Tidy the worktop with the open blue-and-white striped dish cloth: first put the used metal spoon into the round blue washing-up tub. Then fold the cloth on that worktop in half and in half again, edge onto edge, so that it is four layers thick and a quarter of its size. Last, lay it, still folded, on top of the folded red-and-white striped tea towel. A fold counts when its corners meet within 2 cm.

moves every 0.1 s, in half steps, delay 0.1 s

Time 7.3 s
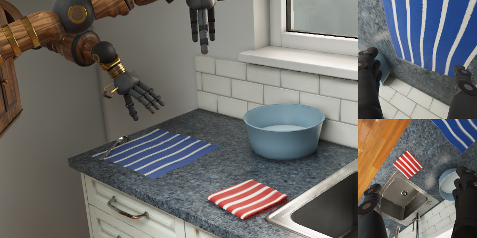C519 R507575602500600500503500600126t500425645i523574647m500574647r477574647e433546572 L456647686548587485441544567126t500576645i523426647m500426647r477426647e359588746

L445502492495478533500
L446500490496482531500
L448498491497484527500
L450496492498484525500
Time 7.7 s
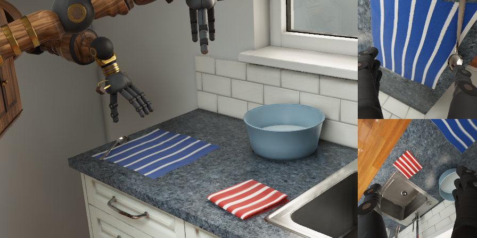C519 R507574603500600500503500600126t500425645i523574647m500574647r477574647e433545572 L444648684528595487422531554126t500576645i523426647m500426647r477426647e360593744

L451494494499486526500
L456494494500488524500
L458492494500490522500
L462492496501492520500
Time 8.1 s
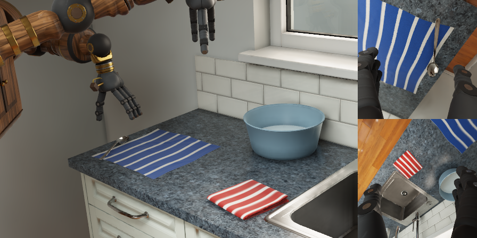C519 R507574603500600500503500600126t500425645i523574647m500574647r477574647e433545572 L433647682512599489412516545126t500576645i523426647m500426647r477426647e361594744

L465490498503494517500
L468490498503494514500
L471492500503494514500
L476492500502496511500
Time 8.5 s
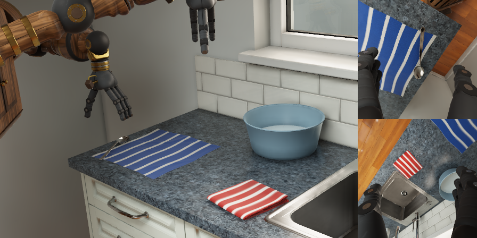C519 R507574602500600500503500600126t500425645i523574647m500574647r477574647e433545572 L426645682500600491409504541126t500576645i523426647m500426647r477426647e361595744

L481494499500498510500
L486496500502498508500
L488496499501498506500
L493496500502498504500
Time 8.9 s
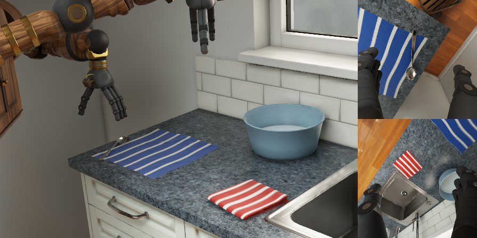C519 R507574603500600500503500600126t500425645i523574647m500574647r477574647e433545572 L422644682494599492408497539126t500576645i523426647m500426647r477426647e362597743

L496498499
hold
hold
hold
L505520503502502497500t500492500i500509500m500509500r500509500
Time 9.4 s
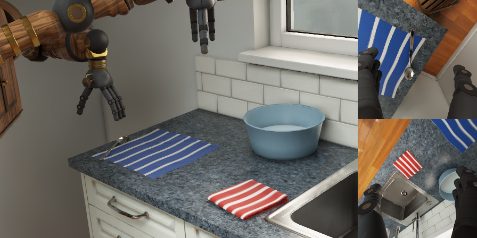C519 R507574603500600500503500600126t500425645i523574647m500574647r477574647e433545572 L421644682492599493408496538126t500576645i523426647m500426647r477426647e362599742

L512540508503504495500t500488500i500512500m500512500r500512500
L513546509506504494500t500489500i500511500m500511500r500511500
L513546509506504494500t500491499i500511499m500511499r500511499
L512544508506504494500t500493500i500511500m500511500r500511500
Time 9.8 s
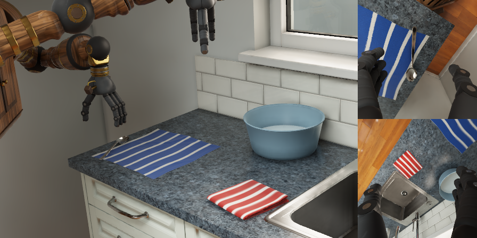C519 R507574603500600500503500600126t500425645i523574647m500574647r477574647e433545572 L423651683495600496408497540111t500566645i523437647m500437647r477437647e360610737

L512542508506504494500t500494500i500511500m500511500r500511500
R498498499 L509540504503502495500t500493500i500512500m500512500r500512500
L505536503502502497500t500493500i500512500m500512500r500512500
L503532502502500497500t500492500i500512500m500512500r500512500
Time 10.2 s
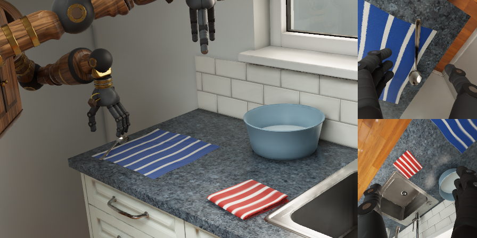C519 R507574602500600500503500600126t500425645i523574647m500574647r477574647e433545572 L426660685499600499409499542091t500558646i523450647m500450647r477450647e356623729

L502528501t500491499i500512500m500512500r500512500
L500526500t500490499i500512500m500512500r500512500
L500524500t500490500i500512500m500512500r500512500
L500524500t500489500i500512500m500512500r500512500
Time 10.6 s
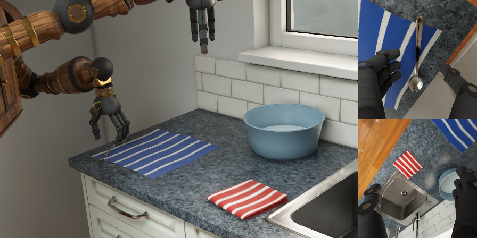C519 R507574602500600500503500600126t500425645i523574647m500574647r477574647e433546572 L426667685500600499409500542068t500550645i523464647m500464647r477464647e353628725

L498522499t500490500i500510500m500510500r500510500
L498512499t500488500i500505500m500505500r500505500
Lt500488500i500504500m500504500r500504500
L500500500t500488500
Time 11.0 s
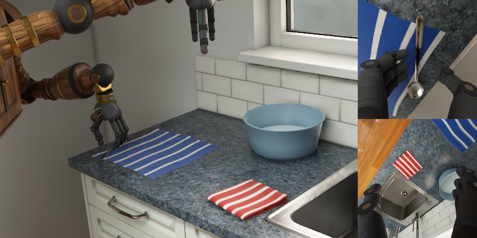C519 R507574602500600500503500600126t500425645i523574647m500574647r477574647e433546572 L426672685500600499409500542045t500538645i523476647m500476647r477476647e351631721

Lt500494500i500501500m500501500r500501500
Lt500494498i500504499m500504499r500504499
Lt500495500i500501500m500501500r500501500
L500504500t500494498i500503499m500503499r500503499
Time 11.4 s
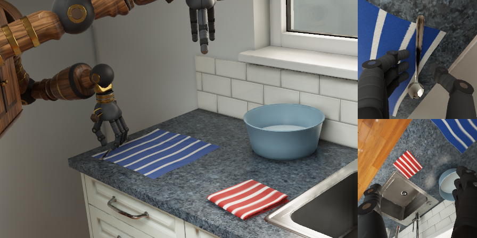C519 R507574602500600500503500600126t500425645i523574647m500574647r477574647e433546572 L426672685500600500409500542033t500529645i523478647m500478647r477478647e351632721

L500508500t500500501i500499500m500499500r500499500
L498508499t500499500i500500499m500500499r500500499
L498508499t500494498i500502499m500502499r500502499
L500508500t500501500i500499500m500499500r500499500
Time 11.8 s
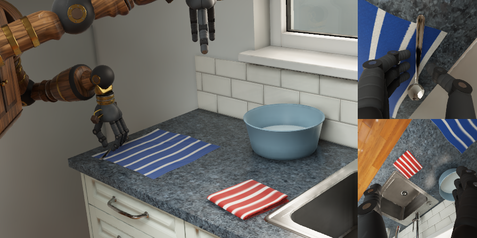C519 R507574602500600500503500600126t500425645i523574647m500574647r477574647e433546572 L426673685500600500409500542028t500526645i523479646m500479646r477479646e350633720

L500508500t500497499i500501500m500501500r500501500
L500508500t500495499i500502500m500502500r500502500
L500508500t500493499i500503500m500503500r500503500
L500508500t500501501i500498501m500498501r500498501
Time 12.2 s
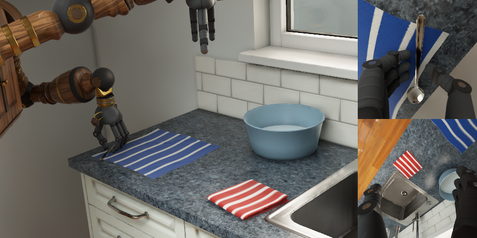C519 R507574602500600500503500600126t500425645i523574647m500574647r477574647e433546572 L426675685500600500409500542024t500522644i523480646m500480646r477480646e349634719

L500508500
L500500500i500496501m500496501r500495501
L499500502t500504501i500495501m500495501
Lt500502501r500496501
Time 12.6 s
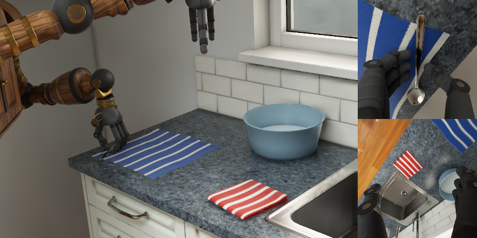C519 R507574602500600500503500600126t500425645i523574647m500574647r477574647e433546572 L426676685500600500409500542024t500522644i523480646m500480646r477480646e349634718

L500500500
Lm500498501r500498501
Li500499501
hold
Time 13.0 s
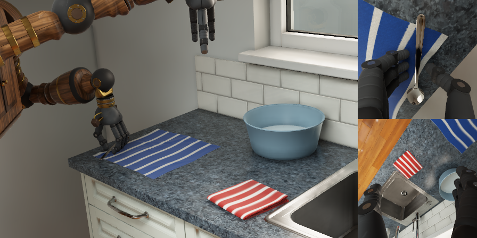C519 R507574602500600500503500600126t500425645i523574647m500574647r477574647e433546572 L426676685500600500409500542028t500523645i523477646m500477646r477478646e349634718

L499500502i500501500
hold
L500500500
Lm500500501
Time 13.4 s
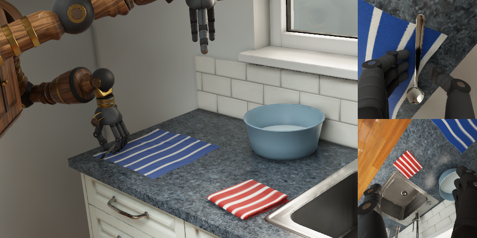C519 R507574602500600500503500600126t500425645i523574647m500574647r477574647e433546572 L426676685500600500409500542029t500524645i523478647m500477647r477477647e349634719

Lm500501500
hold
Lt500495500i500505500m500506500r500505500
hold
Lt500495500i500505500m500506500r500505500
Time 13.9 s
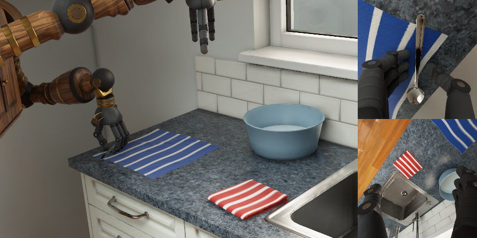C519 R507574602500600500503500600126t500425645i523574647m500574647r477574647e433546572 L426676685500600500409500542027t500523645i523479647m500479647r477478647e349634719

Lt500495500i500505500m500506500r500505500
Lt500495500i500505500m500506500r500505500
Lt500495500i500505500m500506500r500505500
Lt500495500i500505500m500506500r500505500
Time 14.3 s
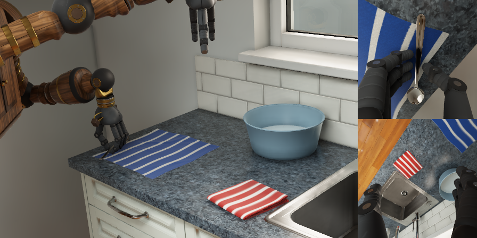C519 R507574602500600500503500600126t500425645i523574647m500574647r477574647e433546572 L426676685500600500409500542014t500517645i523485647m500486647r477484647e349634719

Lt500495500i500505500m500506500r500505500
Lt500495500i500505500m500506500r500505500
Lt500499500i500505500m500501500r500505500
Li500501499r500506499
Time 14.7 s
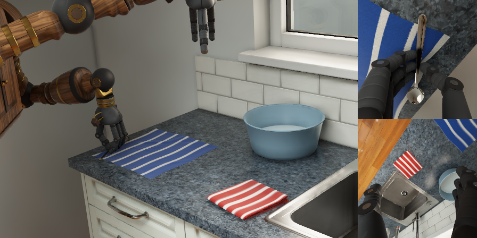C519 R507574602500600500503500600126t500425645i523574647m500574647r477574647e433546572 L426675685500600500409500542005t500513646i523490647m500491647r477490647e349634719

Lt500500499i500500499r500506500
Lt500497499i500502499m500502499r500501500
Lt500492497i500505499m500505498r500502499
Lt500487495i500507498m500507497r500504497
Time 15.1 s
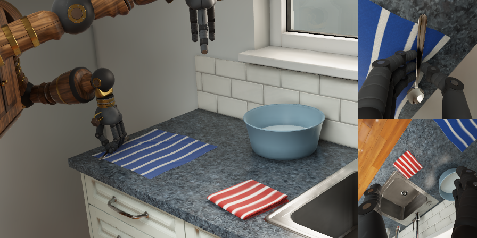C519 R507574602500600500503500600126t500425645i523574647m500574647r477574647e433546572 L426675685500600500409500542006t500514646i523490647m500491647r477494647e349634719

Lt500485494i500508497m500508497r500506497
Lt500486494m500508497
hold
hold
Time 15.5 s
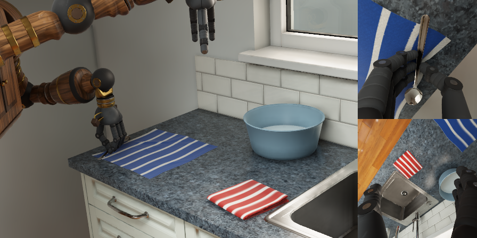C519 R507574602500600500503500600126t500425645i523574647m500574647r477574647e433546572 L426676685500600499409500542003t500512645i523492647m500491647r477494646e349634719

hold
L498490499
L498480499
L500468500
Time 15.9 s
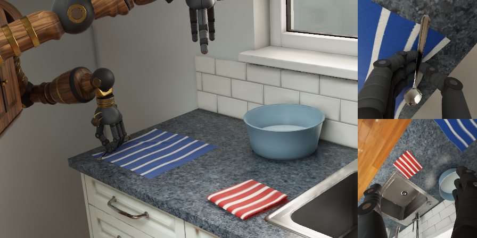C519 R507574602500600500503500600126t500425645i523574647m500574647r477574647e433546572 L426675685500600499409500542003t500512645i523492646m500491647r477494646e349634719

L499464502
L499476502t500494498i500504499m500505498r500501500
Lt500495498
hold
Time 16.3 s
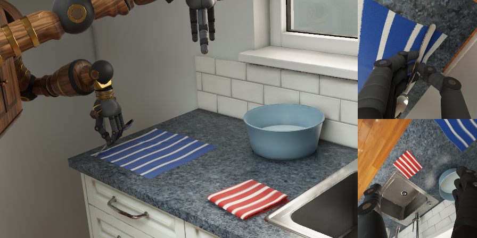C519 R507574602500600500503500600126t500425645i523574647m500574647r477574647e433546572 L426669685500600500409500542000t500508643i523493646m500494646r477497645e352629724

Li500505498
L504494498
L519470496497492498500
L539446495494484494500
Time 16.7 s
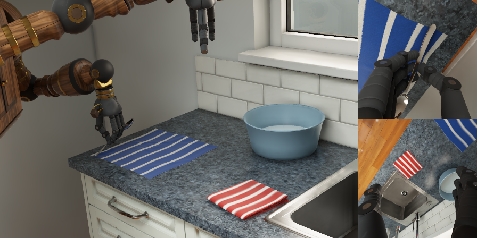C519 R507574602500600500503500600126t500425645i523574647m500574647r477574647e433546572 L427667685500600499409500542000t500508644i523494646m500494646r477497645e352629723

L549436495493480493500
L552434494491480492500
L556436492490478491500
L562440491488476492500
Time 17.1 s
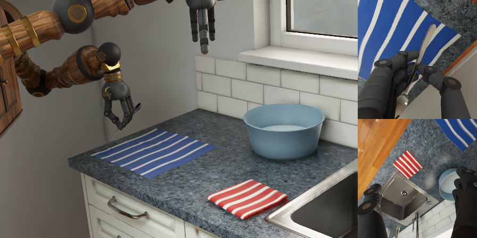C519 R508574602500600500503500600126t500425645i523574647m500574647r477574647e433546572 L439653684507600494404508527000t500508644i523494646m500494646r477497645e363627726

L573448489488474489500
L583454488488470489500t500493497m500505498r500502499
L587462489488468489500
L590470488487470487500
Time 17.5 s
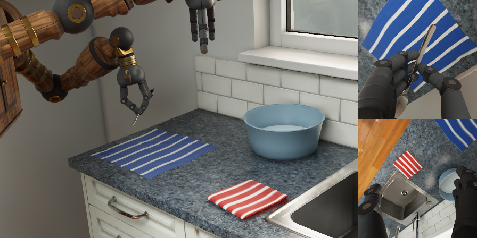C519 R507574603500600500503500600126t500425645i523574647m500574647r477574647e433546572 L456642681516598486401517504000t500508644i523494646m500494646r477497645e378631718

L588472487487470487500t500492497i500505498m500506498r500502499
L587472486487468487500t500491496i500506498r500503499
L588472487487468487500
R498500499 L590474488489468488500t500490495i500507497m500507497
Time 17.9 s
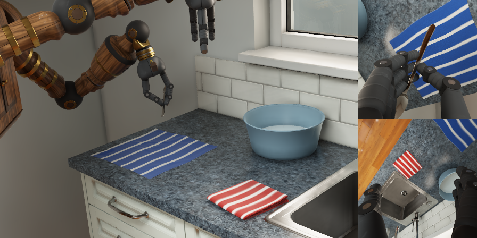C519 R507574603500600500502500600126t500425645i523574647m500574647r477574647e433546572 L476636679528594482405524479000t500507644i523493646m500494646r477498645e392634706

R502500497 L595478484489470488500
L598482484487470487500i500508497
L595484484487470487500
L593488488489468488500
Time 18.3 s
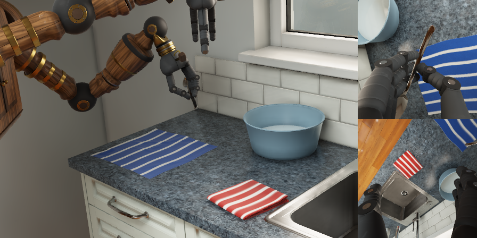C519 R508574602500600500503500600126t500425645i523574647m500574647r477574647e433546572 L498631675540589480415528455000t500507643i523494646m500494646r477499644e406633693

L590492488489470488500
L589496490489470488500
L592500489489470488500
L593502488489472488500
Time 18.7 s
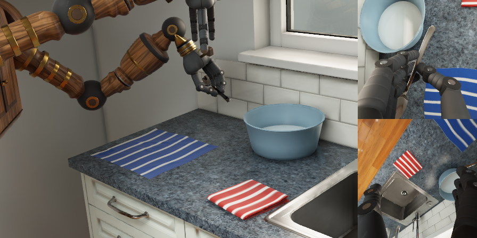C519 R507574602500600500503500600126t500425645i523574647m500574647r477574647e433546572 L519630672551584483430529434000t500507643i523494646m500494646r477499645e416629682

L593502488489472488500
L593502488490472486500
L591502487492472487500
L590502488491472489500
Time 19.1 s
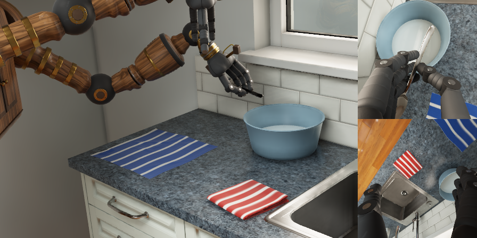C519 R507574603500600500503500600126t500425645i523574647m500574647r477574647e433546572 L540630669561578487448527419000t500507643i523494646m500494646r477499645e425621673

L587502489489472488500
R500500500 L584502489491474489500
L566502492494480491500
L544500496496486492500
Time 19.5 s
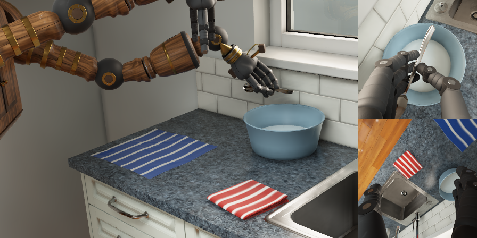C519 R508574603500600500503500600126t500425645i523574647m500574647r477574647e433546572 L559630666568573494466523409000t500507643i523494646m500494646r477499645e435608666

L533502498496488495500
L533500498496490495500
L533500498496490495500
L526502498498490496500
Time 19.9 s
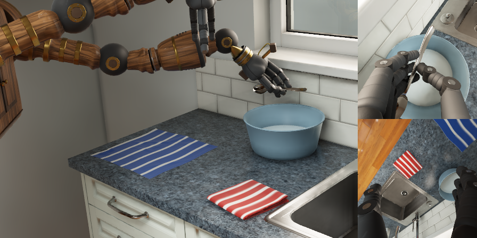C519 R507574603500600500503500600126t500425645i523574647m500574647r477574647e433545572 L568631665571570497475521405000t500507643i523494646m500494646r477499645e440596663

L512500496r500501500
hold
hold
L497496501
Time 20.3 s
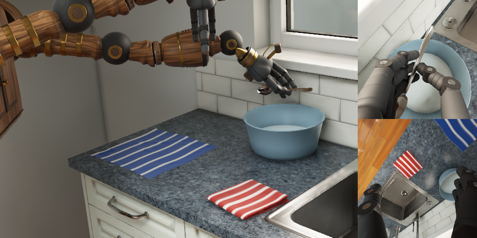C519 R508575602500600500503500600126t500425645i523574647m500574647r477574647e433545572 L571631664572570499479521405000t500507643i523494646m500494646r477498645e443587662

R497498501
L499498502
L501500503
hold
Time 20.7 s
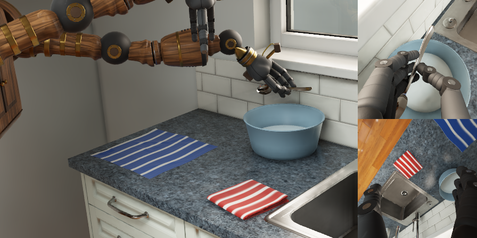C519 R507574602500600500503500600126t500425645i523574647m500574647r477574647e432545572 L570631665572569499479521404000t500507643i523494646m500494646r477498645e443587662

R499498502
R497502501e498500499 L496502499
R496514499e503522499 L497514498e500520500
R499530497e503542499 L499530497e500526500
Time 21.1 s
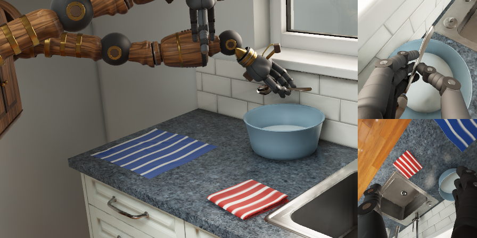C519 R507575603500600500503500600126t500425645i523574647m500574647r477574647e432544572 L570632665572569499479521404000t500507643i523494646m500494646r477498645e443588662

R501540498e504556501 L501538498e500532500
R501548498e504558501 L501550498e502532501
R497548501e502550501 L500548500e502536501
R496542499e500544500 L497540501e500542500
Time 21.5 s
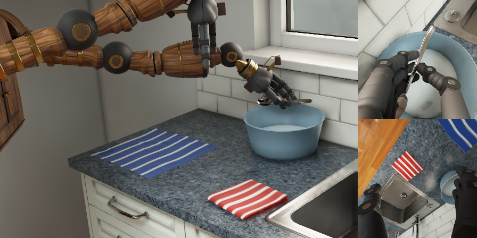C519 R508585602500600500503500600126t500425645i523574647m500574647r477574647e433556572 L570642665572570499479520404000t500507643i523494646m500494646r477498645e443594662

R496542499e500544500 L497540501e500544500
R497540501e500544500 L498540499e500544500
R498542499e500544500 L500542500e500544500
R498544499e500544500 L500544500e500542500
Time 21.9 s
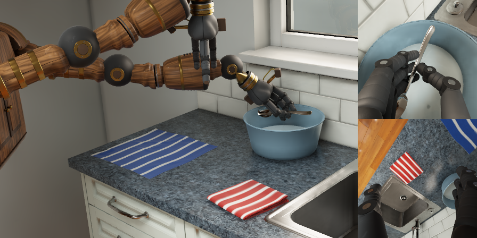C519 R507595603500600500503500600126t500425645i523574647m500574647r477574647e433566572 L570651665572569499479521404000t500507643i523494646m500494646r477498645e443604662

R498544499e500544500 L500542500e500544500
R497542501e500544500 L498540499t500491496i500509496r500501500e500544500
R497542501e500544500 L497542501e500544500
R498540499e500542500 L497540501e499544502
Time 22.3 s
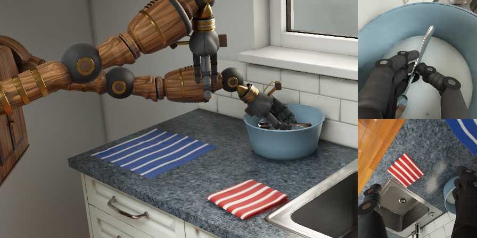C519 R507605603500600500503500600126t500425645i523574647m500574647r477574647e433576572 L570661665572570499479521404000t500507643i523494646m500494646r477498645e443614662

R498534499e498536499 L500534500e499544502
R497522501e496516499 L498522499i500506497r500503498e500538500
Re496502499 L497506501e500518500
R498500499 Le500502500
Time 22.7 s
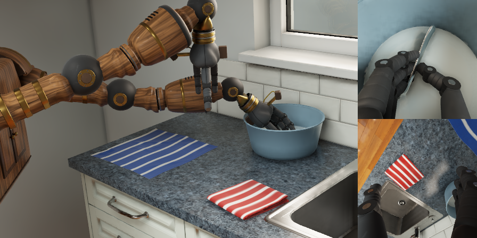C519 R507611603500600500502500600126t500425645i523574647m500574647r477574647e433583572 L570668665572570499479521404000t500507644i523494646m500494646r477499645e442624662

R499500497 L499500497
L501502496
R501500498 L501498498
Li500507498r500501500
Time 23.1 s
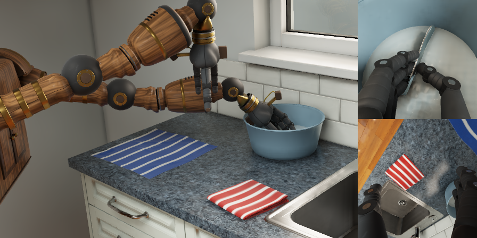C519 R507611602500600500503500600126t500425645i523574647m500574647r477574647e433583572 L570668665572570499479521405000t500507644i523494646m500494646r477499644e443623662

Lt500498498i500499499m500499499r500494501
R498500503 L498498503t500515501i500490500m500486500r500478503
R499500502 L498500503t500528502i500477501m500474501r500472503
Lt500528502i500479501m500477501r500471502
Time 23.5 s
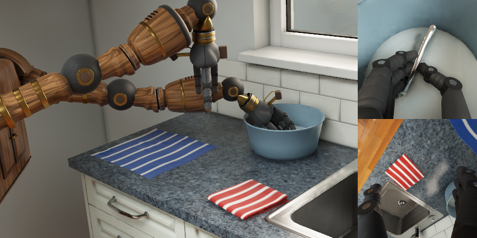C519 R507611603500600500503500600126t500425645i523574647m500574647r477574647e433582572 L570668665572570499479521404006t500512644i523489646m500488646r477489646e443624662

Lt500521500i500482500m500482500r500481500
Li500487499m500490499r500489499
hold
Li500495500
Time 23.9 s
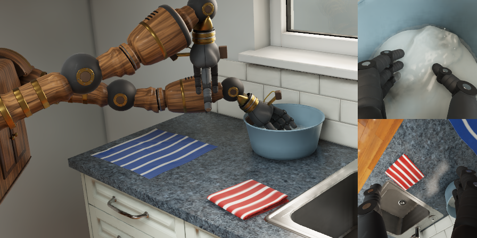C519 R507611602500600500503500600126t500425645i523574647m500574647r477574647e433582572 L570668665572570499479521405052t500536645i523467647m500466647r477465647e443624662

Lt500501500
Lm500499500
hold
hold
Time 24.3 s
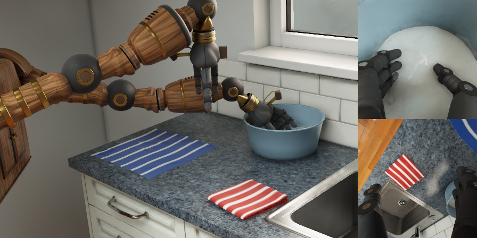C519 R507611602500600500503500600126t500425645i523574647m500574647r477574647e433582572 L570668665572570499479521404055t500537645i523464647m500465646r477464647e443624662

hold
hold
hold
hold
